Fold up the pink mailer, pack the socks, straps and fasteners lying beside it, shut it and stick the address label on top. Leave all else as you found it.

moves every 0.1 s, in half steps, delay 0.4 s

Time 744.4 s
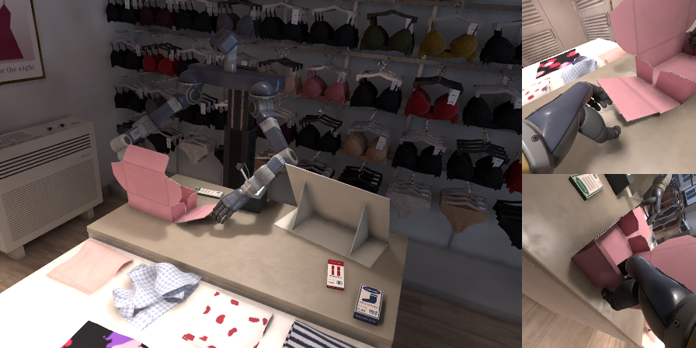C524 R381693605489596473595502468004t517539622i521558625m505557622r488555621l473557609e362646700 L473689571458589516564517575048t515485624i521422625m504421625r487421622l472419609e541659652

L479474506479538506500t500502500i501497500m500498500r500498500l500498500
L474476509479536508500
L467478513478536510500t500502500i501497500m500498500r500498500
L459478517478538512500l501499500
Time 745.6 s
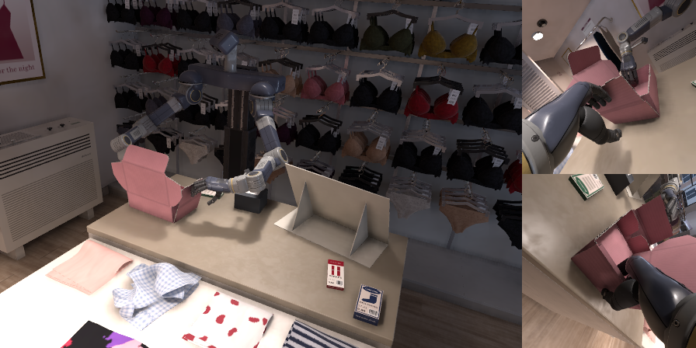C524 R381693605489596473595502468004t517539622i521558625m505557622r488555621l473557609e362646700 L453675578441580509580559491060t515490624i521415625m504416625r487415622l473413609e528653639

L448522526483502488500t500490500i500503501m500503500r500502500l500502500
L461522519476498476500t500490499i500505500m500503500e510508507
L474518511472496468500t500501500i501502500m500503500r500503500l500502500
L484516504471498466500
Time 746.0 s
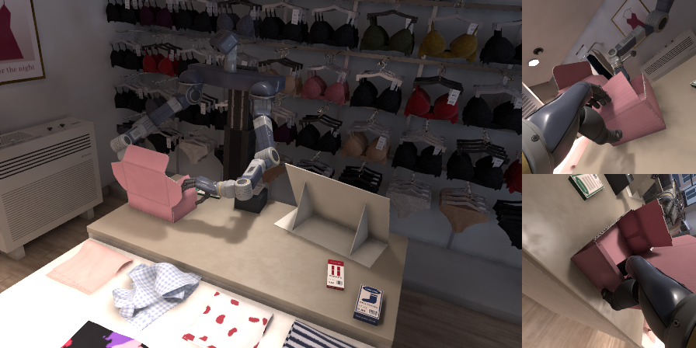C524 R381693605488596473595502468004t517538622i523557625m505557622r488554621l473557609e362646700 L441677583433573514568568475061t515491624i521416625m504415625r487415622l473413609e518653637

L487516502471500464500t500502500i500503500m500504500r500504500l500503500
L490516499471502464500t500496500i500503500m500501500r500506500l500506500
L492520498473502465500t500492499i500505500
L499524496478502464500
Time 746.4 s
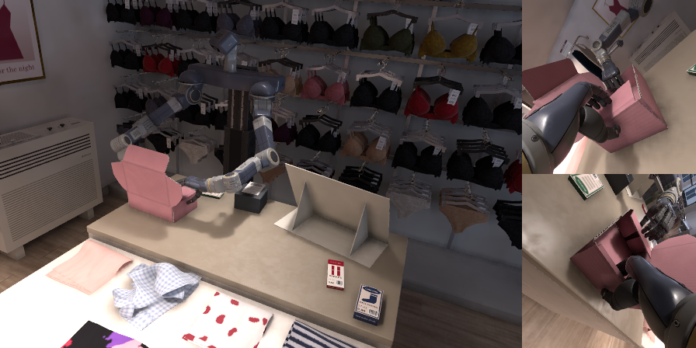C524 R381693605488596473595502468004t517538622i524557625m505557622r488554621l473557609e362646700 L434681586444583501578552464050t515484624i521420625m504418625r487417622l473415609e519655639

L504526495481502465500e494472479
L506526494489504474500t500495500i500504500m500502500r500503500l500503500e492476485
L509526490495504484500t500496500m500503500e488484490
L510526486498506491500t500496500i500504500m500503500r500503500l500503500
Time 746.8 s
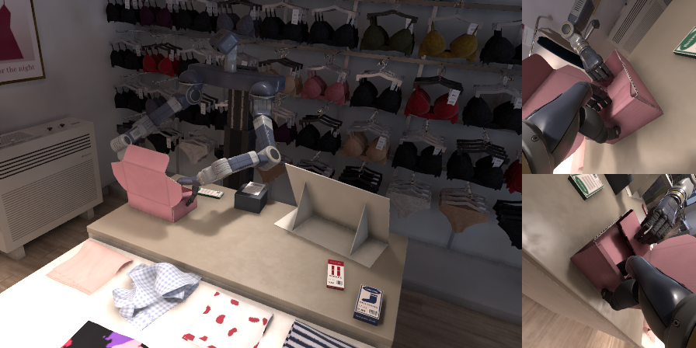C524 R381693605488596473595502468004t517538622i524558625m505557622r488554621l473557609e363646700 L432685585468593483587522455048t515484624i521421625m504420625r487423622l473421609e520651636

L508520486500510494500t500497500i500504500m500503500r500503500l500503500
L505512491499510496500t500497500i500504500m500503500
L501504496499508498500t500496500i500505500m500503500r500503500l500503500
Lt500495499i500506499m500503499r500503500
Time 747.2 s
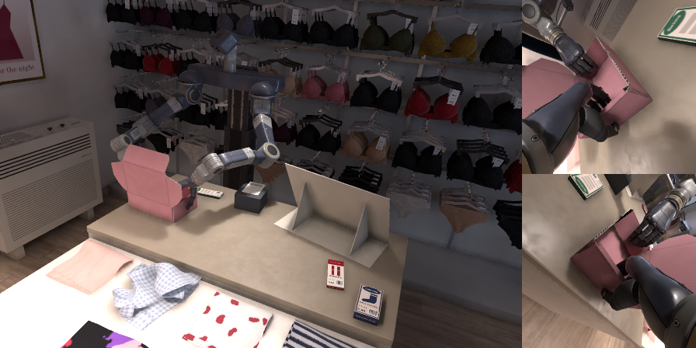C524 R381693605489596473595502468004t517538622i524558625m505557622r488554621l473557609e363646700 L434690583486596475588500452039t515477624i521424625m504422625r487426622l473424609e518647633

L500496500t500494499i500507499m500503500r500503500l500503500
L500494500t500494499i500508499m500504500r500503500l500503500
L500494500t500494499m500503500
L502498501t501494498i499508498m500504499r500502500l500503500
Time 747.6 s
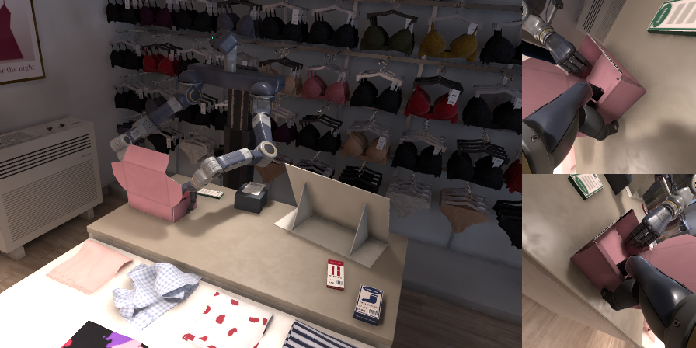C524 R381693605489596473595502468004t517538622i524558625m505557622r488554621l473557609e362646700 L435693582487596476584498446034t515474624i521426625m504425625r487429622l473427609e515645631

L501504502t501493498i499509498m500504499r500503500l500503500
L499510502t501492498i500509498
L498510499t501492498i500509498m500502500
Lt501490497i500509498m500502500l500501500
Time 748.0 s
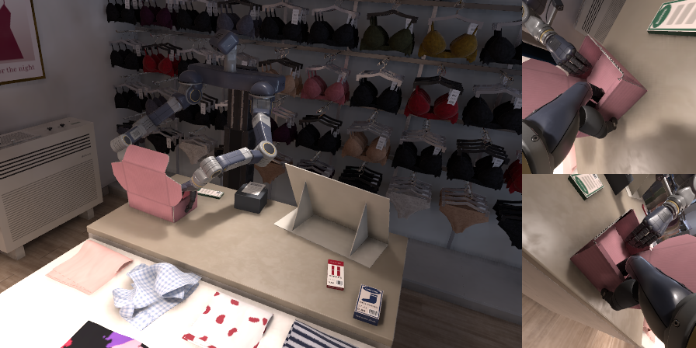C524 R381693605489596473595502468004t517538622i524558625m505557622r488554621l473557609e362646700 L435693581487596476584497445022t516467623i521430625m504430625r487433622l472431609e515645631

Lt501489497i499510498m500503500r500501500
Rt500520492i496481492r500499500 Lt501488496i499511498l500501500
Lt501486495i500512497m500503499l500501500
L500510500t501485495i500513497m500504499r500501500l500502500
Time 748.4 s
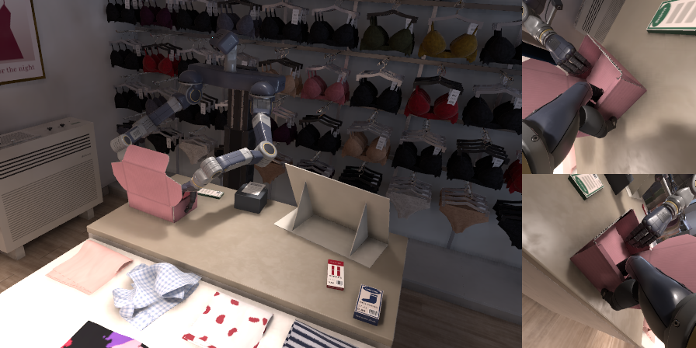C524 R381693605488596473595502468004t517538622i524558625m505557622r488554621l473557609e363646700 L435693581487596475584497446018t516465622i521432625m504433624r487436622l472434609e515645631

Lt502484494
L499506502t502483494i499513497r500501500
Rt503519492i502482492m500498499r500499500 L499502502498502499500t502481493i499513497m500504499r500502500
L499496502495502503500t502480492i500513496l500501500
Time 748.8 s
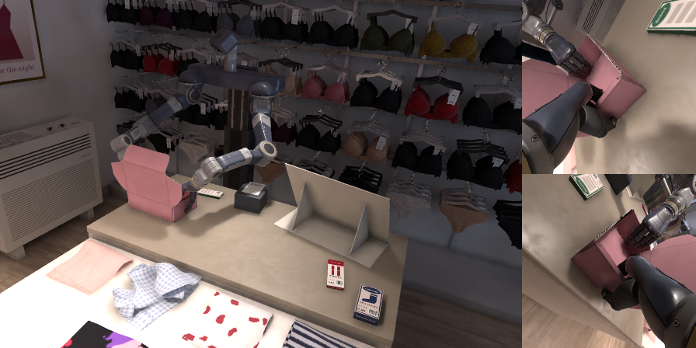C524 R381693606488596473595502468004t516539622i519558625m505557622r487555622l473557609e363646700 L435693581487596475584498446016t515465622i521433625m504434624r487437622l472435609e514645631

L499492504493500504500t502479492i500514496m500504499r500502500
Rr500501500 Lt503479492i500514496m500505499r500502500l500502500
L494502505505500497500t502481492m500504499l500502500
Ri498482492r500499499 L494508505510500495500t502480491i499513496m500504499r500502500l500503500
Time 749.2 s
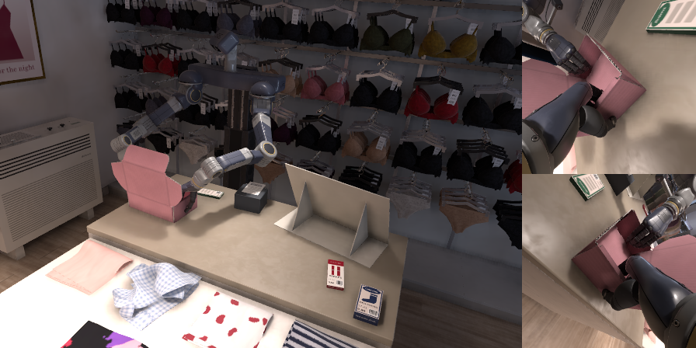C524 R381693606489596473595502468004t515539622i519558625m505558622r487555622l473557609e363646700 L435693581487596475584497445012t515463622i521436625m504437624r487438622l472436609e515645631

Rr501497499 L493508504m500505499r500503500
L494506505t502479491m500504499
L494506505500502500500
Lr501503499
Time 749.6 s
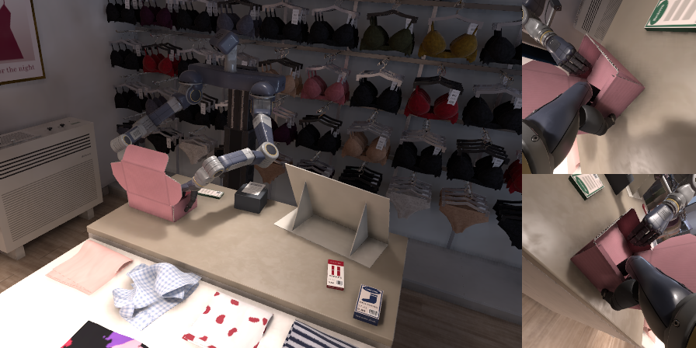C524 R381693605488596473595503468004t517538622i522557625m505557622r487555622l473557609e362646700 L436693581487595473584497446004t516459622i521439625m504440623r487440622l472438609e516646632

hold
hold
Rt501512496i499489496m500499500r500499500 Lt501487494i500508497m500502499r500501499
Rt500502499i500498499m500499500r500499500 Lt500498499i500501500m500501500r499500500
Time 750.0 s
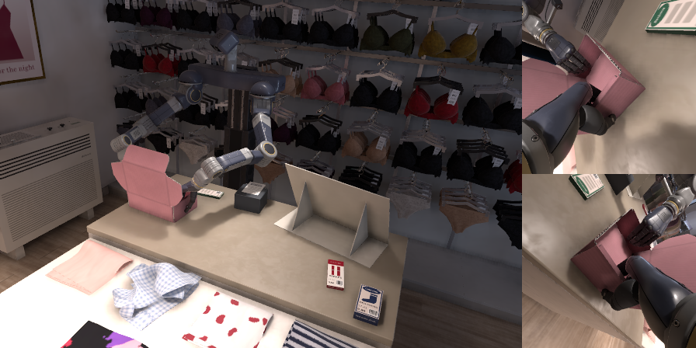C524 R381693605488596473595503468004t516538622i521557625m505557622r488554622l473557609e362646700 L436693581487596475584497446004t516460622i521440625m504441624r487442622l472440609e515645631

Rt500499500i500501500m500501500r500501500l500501500 Lt500501500i500499500m500499500r500499500l500499500
Rt500498500i500502500m500503500r500503500l500503500 Lt500502500i500497500m500497500r500497500l500497500
Rt500497500i500503500m500504500r500504500l500505500 L497504503t500502500i500496500m500495500r500495500l500495500
Rt500493501i500508500m500507501r500508500l500507500 Lt500507500i500493500m500493500r500491500l500492500
Rt499489501i500510500m500508502r500513500l500508500 Lt500512501i500494500m500493501r500489500l500491500
Rt499491501m500507502l500509500 Lt500512501i500495500m500495501l500492500
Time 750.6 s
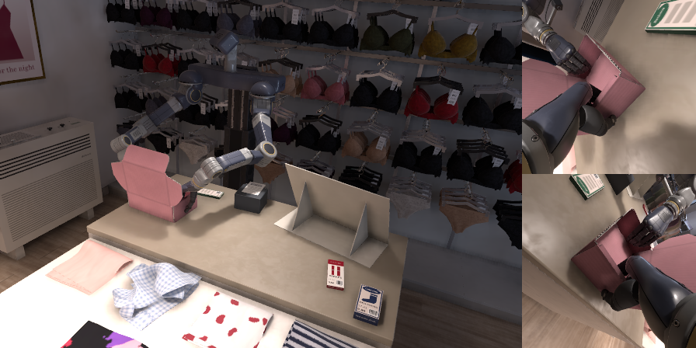C524 R381694605488596473595503468006t516537622i521559625m505557622r488555622l473558609e363646700 L435693581487596475584497445007t516462622i521440625m504441624r487443622l472440609e515645631

Rt499495501i500503500l500507500 Lt500507501m500497501
Rt500498501m499502501 Lr500499500
Lm500499501
Rm500501500
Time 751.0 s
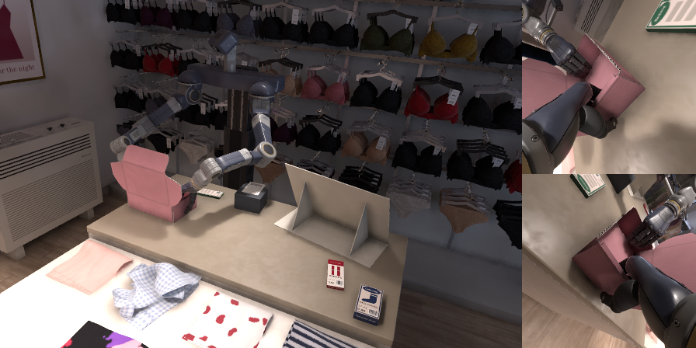C524 R380694605488596474595503468021t516530623i521567625m505565623r488564622l473565609e363646700 L435694581487596476584497445021t516469623i521433625m504434624r488433622l472432609e515645631

R503488503500502500500t500499500i500501500m500502500r500501500l500501500 L503490503500498500500i500499500m500499500
R503466503499506498500 L505468506499496502500t500501501
R503446503499510498500t500498500i500502500m500502500r500502500l500502500 L506444508501494502500i500498501m500498500r500499500l501499500
R505436506499512498500 L505432510501490502500t500501500e517482491
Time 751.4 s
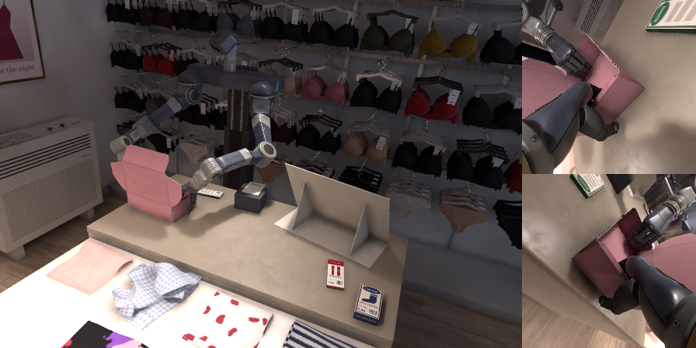C524 R380694605488596474595503468030t515524624i521570625m504569625r488570622l473572609e363646700 L435694581487596476584497445031t515476624i521431625m504430625r488429622l472427609e515645632

R503432509499514498500t500497500i500502500m500502500r500502500l500503500 L503428509501490502500t500502500i500498500m500497500r500497500l500497500e518476489
R498432514501514496500t500498500l500502500 L509434505504492501500
R490446520505512497500t500496500i500503500m500503500r500503500l500503500 L518450497506492500500t500504500i500497500m500497500r500497500l500496500
R481478528508506494500 L529482488509496497500
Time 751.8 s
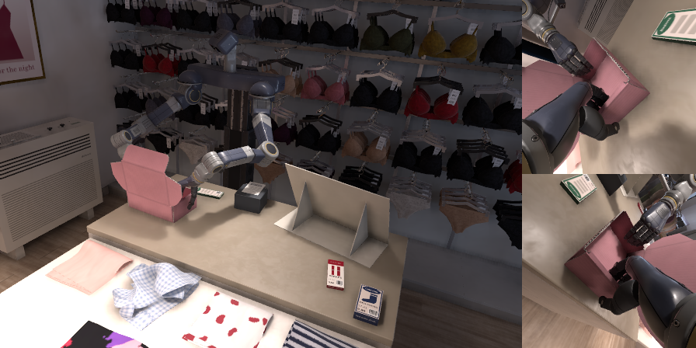C524 R381686606488596474593501463034t515523624i521571625m504571625r488572622l472573609e361645701 L436686582487596476586498448034t515477625i521429625m504429625r487429622l472427609e517645631

R481500528510502495500t500498500e491492510 L532504485510500495500t500502500
R489504515 L519506491
hold
hold
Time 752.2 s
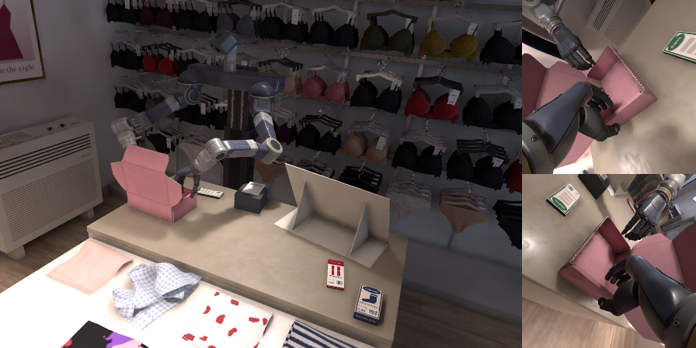C524 R380674609488597477589500454040t515520624i521574625m504574625r488574622l472577609e357642704 L439674582488597478589500454039t515480624i521426625m504426625r487425622l472423609e521640629

hold
hold
hold
R501500504 L501500502
hold
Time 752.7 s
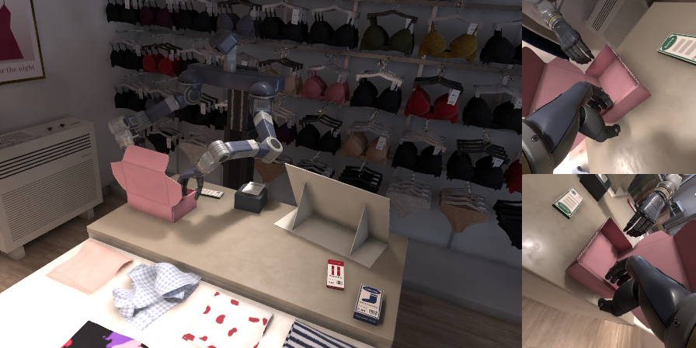C524 R377675612490598480589500454042t515518624i521575625m504575625r488575622l472577609e356641705 L442675580490598482589500453041t515482624i521425626m504425625r487425622l473422609e521638629

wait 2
R499502504 L498500506
R497504503 L496502505
R497506503 L497504503
R499506504 L499506502
R499508504 L501508502
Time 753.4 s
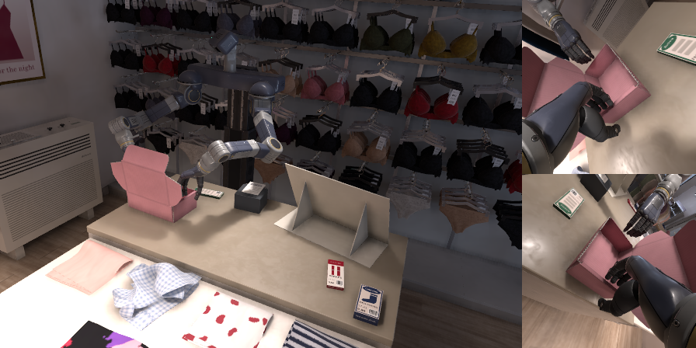C524 R377675612490598480589500454042t515518624i521575625m504575625r488575622l472577609e356641706 L442675580490598482589500453041t515482625i521425626m504425625r487425622l473422609e521639629

R499510502 L503508503
R499516502 L504510501
R497520503 L502514501
R495524503 L502520501
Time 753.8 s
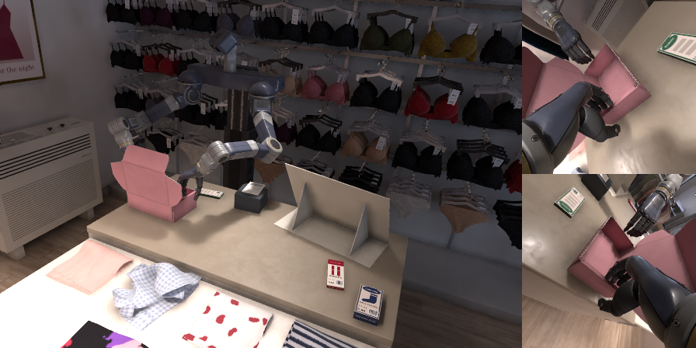C524 R377676612490598480589500454042t515518624i521575625m504575625r488575622l472577609e356642706 L441676581490598482589500453041t515482625i521425626m504425625r487425622l473422609e520639629

R496526501 L502522499
Ri501500501
hold
R496526501i502500502 Li502500500
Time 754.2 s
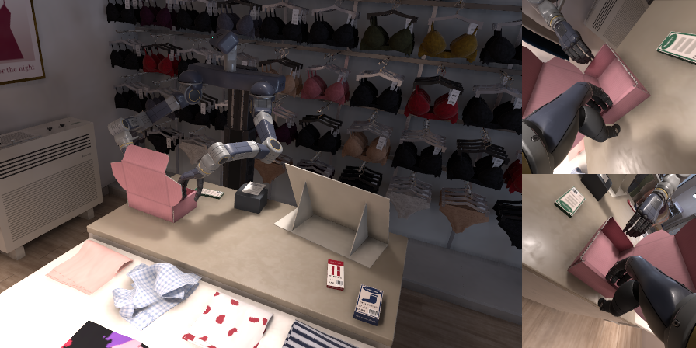C524 R377677613491597479589498454041t515518624i520575625m504575625r488575622l472577609e356643706 L442677581490598481589501454042t515482625i520425625m504425625r487425622l473422609e520640629

R496526501i502501502
L502520499
Li502500501
R496522501505498506500
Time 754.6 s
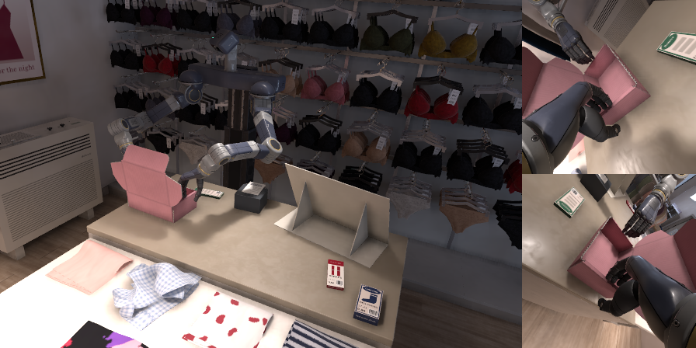C524 R377677613492597478589497454042t515518624i520575624m504575625r488575622l472577609e357643706 L441677581488598482589502454042t515482625i520425625m504425625r487425622l473422609e520640630

R495512496505496506500
R498500491i502501501 Li502499502
R505492491 Lm501499501
R508488494i500501500
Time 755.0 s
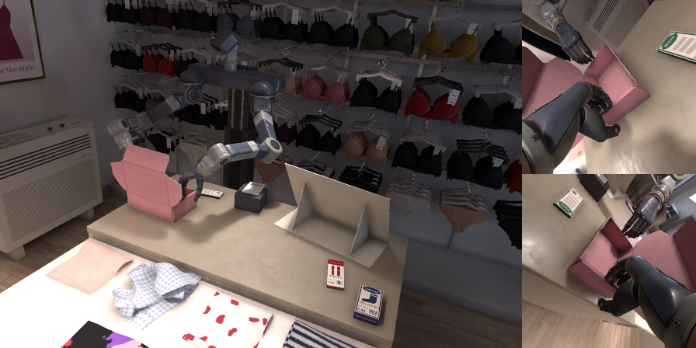C524 R377677612492597478589497454041t515518624i521574625m504575625r488575622l472577609e357643706 L441678581488598482589502454041t515482624i521425624m504426625r487425622l473422609e520640630

Ri499500499 Lm500499500
R501498502 Li501497501m500500499
Ri499499499 L506520500
R500500500
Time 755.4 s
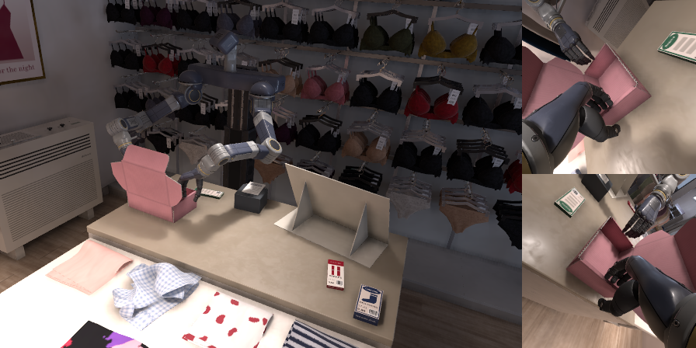C524 R376676611491598480590499456042t515518624i523576626m504575625r488575622l472577609e357642704 L441677581488598482588502453041t515482625i521426625m504425625r487425622l473422609e520640630

Li501497501
hold
hold
hold
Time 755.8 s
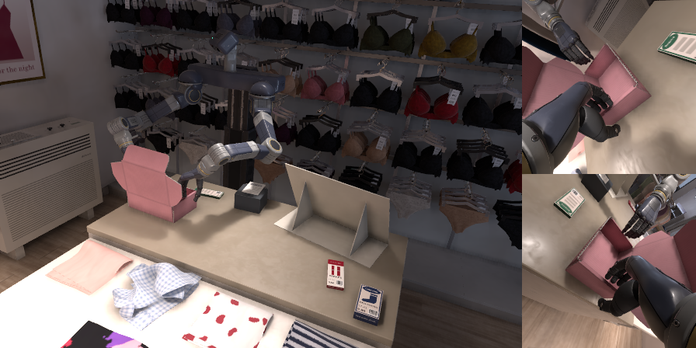C524 R377675611491598480590500456042t515518624i521575625m504575625r488575622l472577609e357641704 L441677581488598482588502453042t515482625i521426626m504425625r487425622l473422609e520640630

R501500498
hold
Li501497500
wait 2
R502502501
R504504499
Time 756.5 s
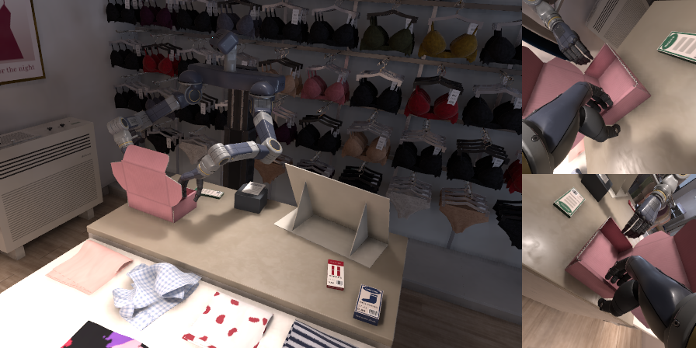C524 R377675611491598480590500456042t515518624i521575625m504575625r488575622l472577609e357641704 L441677581488598482588502453042t515482625i521425625m504425625r487425622l473422609e520640630

R502506499
R500506500
R499508502 Li500498502
R499510502
R499512502
R498516501
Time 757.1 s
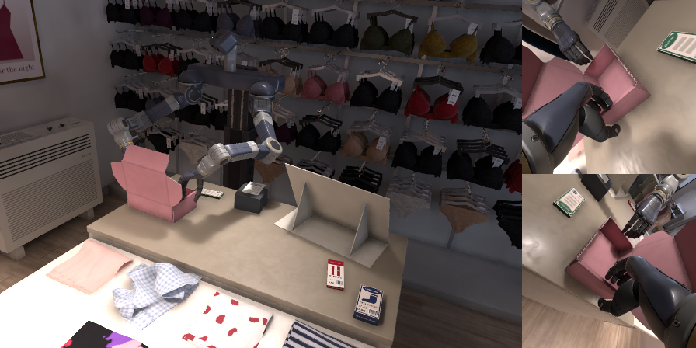C524 R377676611491598480590500456042t515518624i521575625m504575625r488575622l472577609e357641704 L441678581488598482588502453042t515482625i521424625m504425625r487425622l473422609e520640630

R498518501
R496516501
R495514503502500501500m500501501 Li502498501
Li502498500
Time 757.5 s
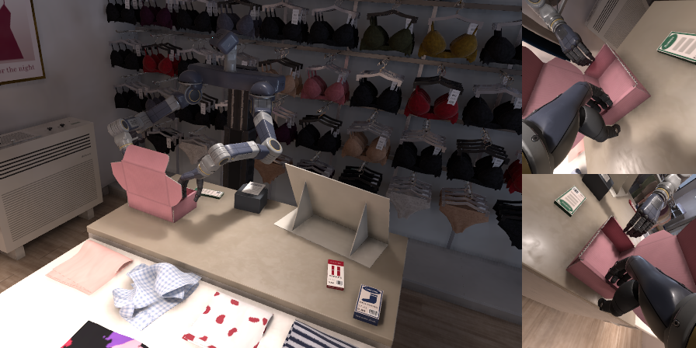C524 R377677611491597480590499456042t515518624i521575625m504575625r488575622l472577609e357642704 L441677581488598482588502453042t515482625i520425626m504425625r487425622l473422609e520640630

Ri500497501
Rm500501502
R496510501i500496500 Li502499501
R500502500m500502502
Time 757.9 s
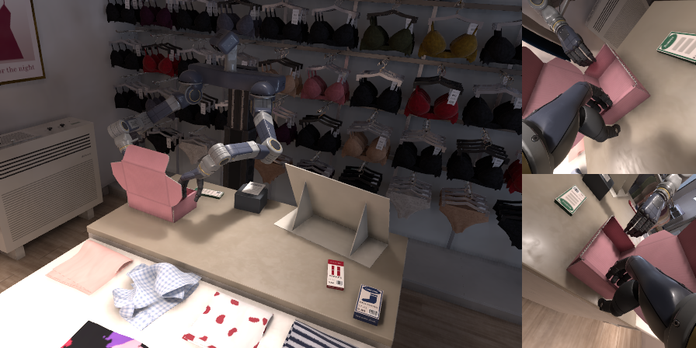C524 R377678611491597479590498456042t515518624i521577625m504574624r488575622l472577609e358643704 L442677581488598482588502453042t515482625i520424626m504425625r487425622l473422609e520640630

R502490499i500495499e494486494
R498480499m501501501
R494476500
R496486501m500499499
R499498502i500502500
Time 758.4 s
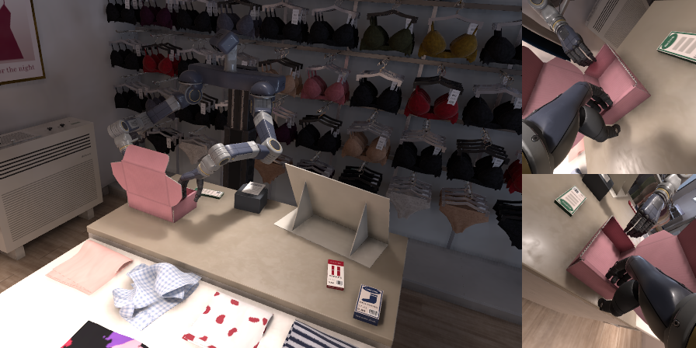C524 R377678611491597479590499456043t515518624i521577626m504575625r488575622l472577609e358643704 L441677581488598482589502454042t515482625i521424625m504425625r487425622l473422609e520640630

Li501498501
hold
Ri500501500
hold
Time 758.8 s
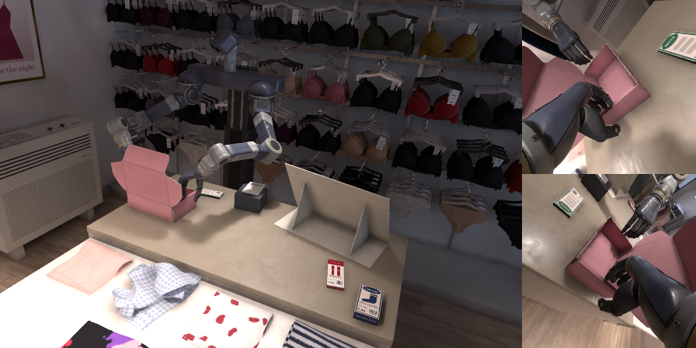C524 R376675611491598480590499456041t515518624i521572625m504576626r488575622l472577609e356640704 L441677581488598482588502453042t515482625i521425625m504425625r487425622l473422609e520641630

Li500498501
R502502501
R502506501
R502506501
R502506501
R500508500
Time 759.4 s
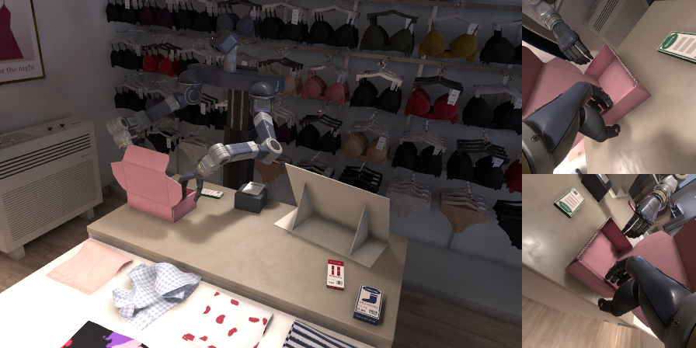C524 R376675611491598480590499456042t515518624i521575625m504575625r488575622l472577609e356641704 L441677581488598482588502453042t515482624i521425625m504425625r487425622l473422609e520641630

R500512500
R498514501 Li501497500
R495516503
R495520503
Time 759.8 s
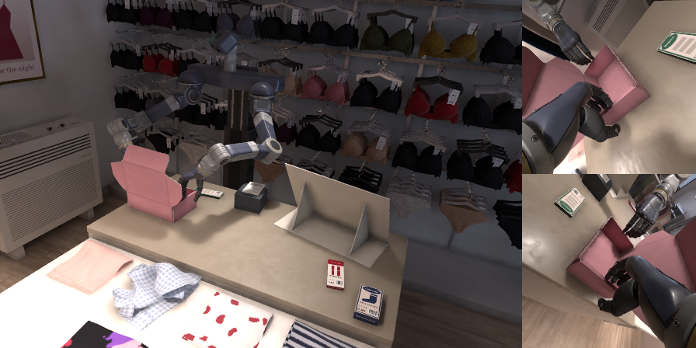C524 R377676611491598480590499456042t515518624i521575625m504575625r488575622l472577609e357641704 L441677581488598482588502453042t515482625i521425625m504425625r487425622l473422609e520641630

R495522503i500499501 Li502499501
R493522504
hold
Ri500496500m501500502 Li502500501
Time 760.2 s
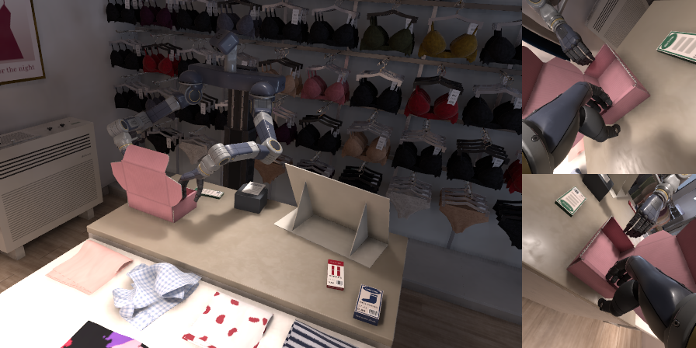C524 R377677611492597479590498456043t515518624i521576625m504575625r488575622l472577609e357642705 L442678581488598482589502453043t515482625i521424625m504425625r487425622l473422609e520641630

hold
R495518503i501495500m501500503
R498506501i501495499m501501503
R502494499 Li502500501
R500484500i500495499
